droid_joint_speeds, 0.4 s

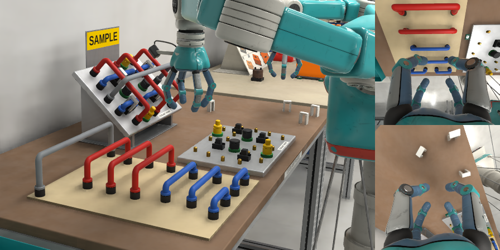R joints 56 92 -47 120 99 -90 -60, 371 -401 145, 0 0 -100, -23 97 0, 45, tips 0 -29 123, 29 0 123, 0 30 123, -30 0 123. L joints 91 82 -75 116 -73 89 8, 401 319 192, 0 -1 -100, 71 -71 0, 56, tips 0 35 122, 34 0 122, 0 -34 122, -34 0 122. Torso joints 436. Base. Camera -68 1396 477, 38 -88 -27, -91 -41 3

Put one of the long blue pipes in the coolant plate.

[0.00, 0.00, 0.00, 0.00, 0.00, 0.00, 0.00, 0.64, 0.000, 0.000, 0.000, 0.000, 0.000, 0.000, 0.000, 0.000, 0.000, 0.000, 0.000, 0.000, -0.40, 0.02, -0.14, 0.04, -0.35, -0.37, -0.10, 0.63, 0.000, -0.021, 0.000, -0.023, 0.000, 0.000, 0.000, 0.023, 0.000, 0.023, 0.000, 0.000, 0.000, 0.000, 0.000, 0.000]
